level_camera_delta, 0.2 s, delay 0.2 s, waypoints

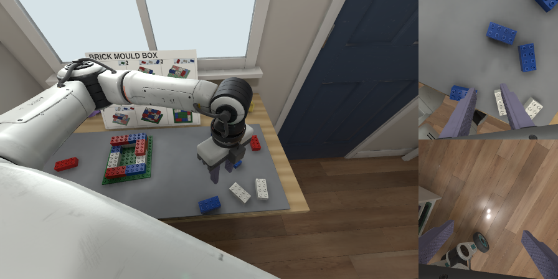R 539 409 -77, 0 100 0, 39 0 -92, 128. L 36 429 220, -1 100 0, 77 1 63, 45. Base. Head 22 51. Camera 530, 0 78 63, 100 0 0

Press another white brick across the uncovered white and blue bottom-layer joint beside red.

R500500500500501500500 L560504472500491499500 B500500500 E500500
